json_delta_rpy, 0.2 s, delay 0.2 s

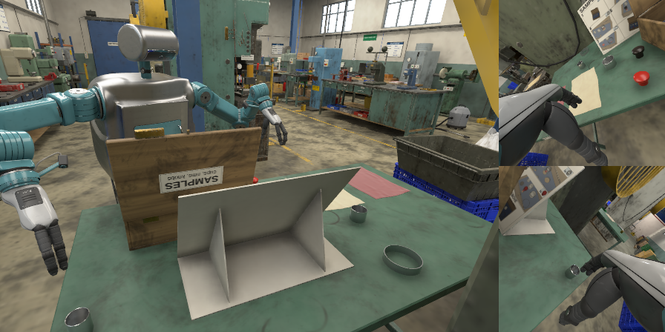R 557 -449 129, 0 1 -100, 100 -1 0, 86, tips 15 -2 125, 21 98 126, 4 101 125. L 380 410 153, 0 0 -100, -100 0 0, 96, tips 15 12 123, 21 -106 124, 4 -106 125. Base. Camera 1135 -472 502, -66 65 -38, 69 72 2

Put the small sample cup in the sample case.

{"right": {"position": {"x": 27.7, "y": 2.0, "z": -9.0}, "grip": 0.79, "thumb": {"thumb_x": 0.1, "thumb_y": 2.3, "thumb_z": 0.7}, "index": {"index_x": 0.0, "index_y": -2.5, "index_z": 0.7}, "middle": {"middle_x": 0.0, "middle_y": -4.0, "middle_z": 0.0}}}
